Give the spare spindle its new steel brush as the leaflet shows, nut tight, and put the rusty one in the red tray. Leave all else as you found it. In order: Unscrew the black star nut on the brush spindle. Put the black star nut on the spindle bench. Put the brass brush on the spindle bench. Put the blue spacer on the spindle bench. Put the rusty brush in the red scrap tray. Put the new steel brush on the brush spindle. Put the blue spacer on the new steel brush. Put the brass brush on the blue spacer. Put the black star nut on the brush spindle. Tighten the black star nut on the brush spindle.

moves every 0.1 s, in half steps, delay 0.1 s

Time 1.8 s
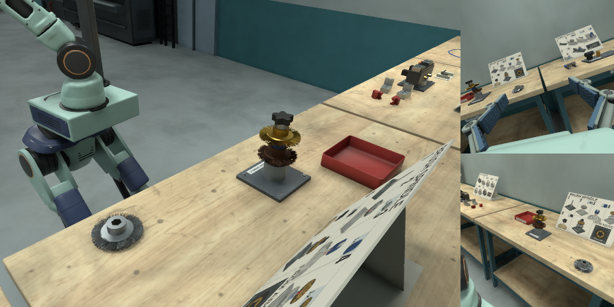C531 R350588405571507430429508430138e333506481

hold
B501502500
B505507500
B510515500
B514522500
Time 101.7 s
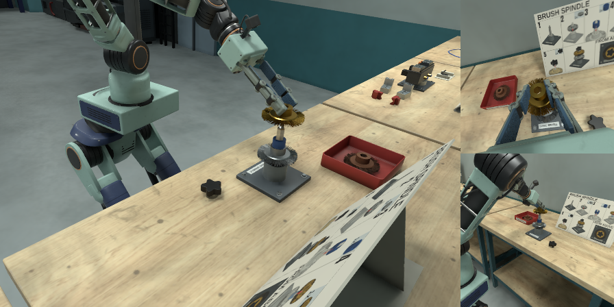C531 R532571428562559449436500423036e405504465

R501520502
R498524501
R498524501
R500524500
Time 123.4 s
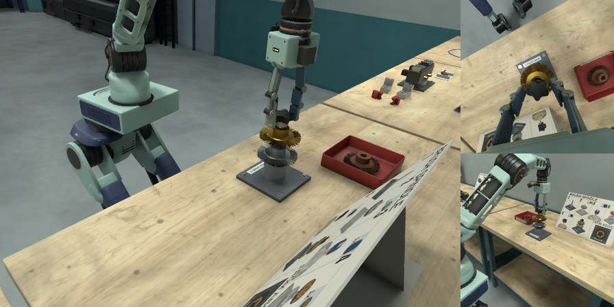C531 R533578428500600500575500566063e454510465

R500500500500394500500
R500500500500396500500
R501500502500396500500
R500500500498396501500e493518479
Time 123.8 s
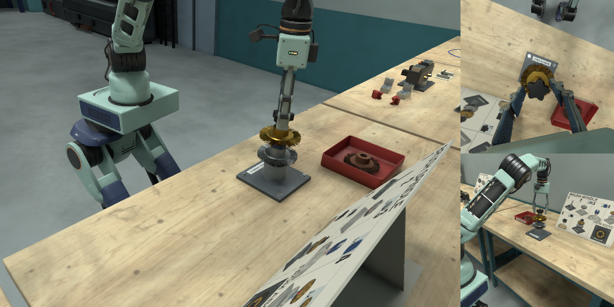C531 R533578428500600500515500599063e452512461

R499500498498396501500
R499500498500396500500
R500500500501394502500
R500502500500396500500e498518482
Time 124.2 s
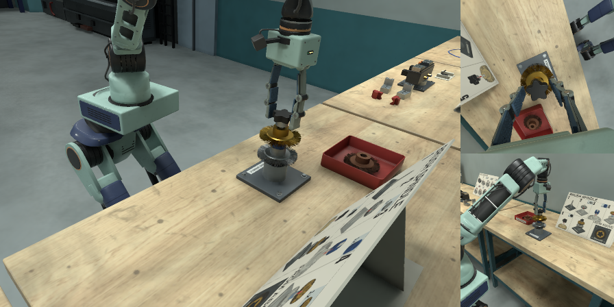C531 R533578428500600500439500579063e451516457

R501502502500394500500
R499500498500394500500
R500500500498396501500e498520482
R500500500498394501500
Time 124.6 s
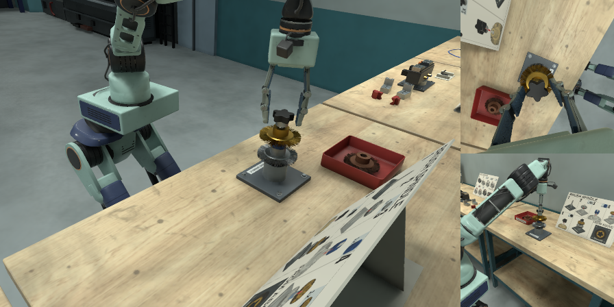C531 R533578427500600500400500501063e450520454

R499500498500400500460
R500500500500434500460
R500500500500468500460
R500500500500490500460
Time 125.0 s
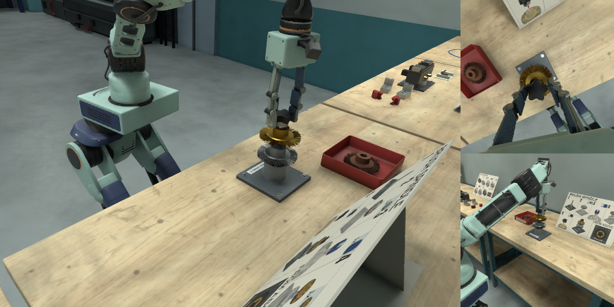C531 R533578427500600500417500444048e450523451

R500500500500498500490
R500500500500500500490
R500500500500502500490
hold
